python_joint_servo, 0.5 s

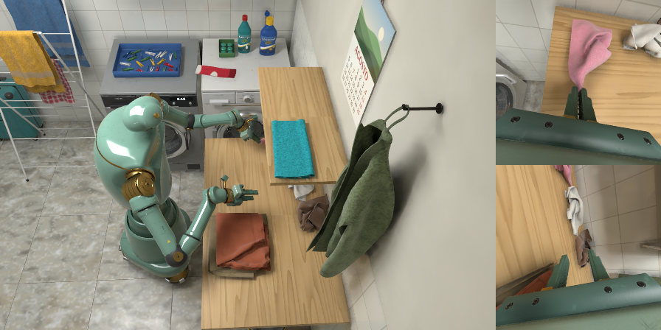R joints 45 49 -47 129 34 -73 -14, 555 -177 994, 87 25 -42, 42 5 91, 36. L joints 38 24 -19 103 53 -97 44, 617 232 908, 66 -12 -74, -18 -98 0, 4. Torso joints 295. Base. Camera 427 -1101 2450, 6 60 -80, 100 -6 3
right.servo_j([0.786, 0.862, -0.816, 2.255, 0.601, -1.270, -0.242])
right.gripper.move(0.036)
left.servo_j([0.665, 0.412, -0.333, 1.804, 0.932, -1.692, 0.765])
left.gripper.move(0.004)
torso.move(0.295)
base.move(0.000, 0.000, 0.000)

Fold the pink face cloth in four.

right.servo_j([0.771, 0.878, -0.784, 2.286, 0.665, -1.274, -0.179])
right.gripper.move(0.040)
left.servo_j([0.674, 0.470, -0.400, 1.912, 0.939, -1.716, 0.622])
left.gripper.move(0.000)
